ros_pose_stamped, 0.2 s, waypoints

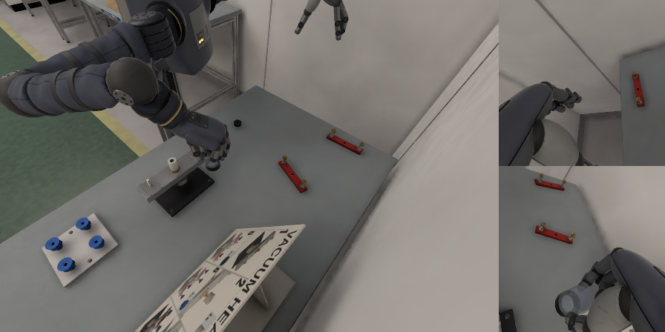R 335 -512 186, 0 -1 -100, 96 28 0, 19, tips 15 22 124, 15 67 125, 7 45 63, -10 42 56, -22 41 51. L 523 -84 313, 0 0 -100, -100 0 0, 96, tips 15 12 123, 21 -106 124, 4 -106 125, -13 -107 122, -28 -104 102. Base. Camera 487 -830 587, -12 61 -78, 97 23 3
right_pose: {position: {x: 0.3348, y: -0.5116, z: 0.1860}, orientation: {x: 0.600, y: 0.800, z: -0.002, w: 0.003}}
right_gripper: {position: 0.0189}
right_thumb: {thumb_x: 0.0146, thumb_y: 0.0222, thumb_z: 0.1241}
right_index: {index_x: 0.0147, index_y: 0.0671, index_z: 0.1254}
right_middle: {middle_x: 0.0066, middle_y: 0.0451, middle_z: 0.0629}
right_ring: {ring_x: -0.0103, ring_y: 0.0420, ring_z: 0.0563}
right_little: {little_x: -0.0219, little_y: 0.0414, little_z: 0.0512}
left_pose: {position: {x: 0.5232, y: -0.0839, z: 0.3131}, orientation: {x: 0.707, y: -0.707, z: -0.001, w: 0.000}}
left_gripper: {position: 0.0960}
left_thumb: {thumb_x: 0.0151, thumb_y: 0.0120, thumb_z: 0.1231}
left_index: {index_x: 0.0211, index_y: -0.1057, index_z: 0.1242}
left_middle: {middle_x: 0.0040, middle_y: -0.1062, middle_z: 0.1253}
left_ring: {ring_x: -0.0126, ring_y: -0.1069, ring_z: 0.1215}
left_little: {little_x: -0.0281, little_y: -0.1044, little_z: 0.1022}
base: {forward: 0.0000, left: 0.0000, turn_left: 0.000}

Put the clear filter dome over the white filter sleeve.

right_pose: {position: {x: 0.2963, y: -0.5093, z: 0.1868}, orientation: {x: 0.561, y: 0.828, z: 0.001, w: -0.001}}
right_gripper: {position: 0.0037}
right_thumb: {thumb_x: 0.0156, thumb_y: 0.0341, thumb_z: 0.1218}
right_index: {index_x: 0.0164, index_y: 0.0554, index_z: 0.1224}
right_middle: {middle_x: 0.0066, middle_y: 0.0451, middle_z: 0.0628}
right_ring: {ring_x: -0.0105, ring_y: 0.0422, ring_z: 0.0562}
right_little: {little_x: -0.0215, little_y: 0.0414, little_z: 0.0511}
left_pose: {position: {x: 0.5231, y: -0.0837, z: 0.3130}, orientation: {x: 0.707, y: -0.707, z: 0.000, w: 0.000}}
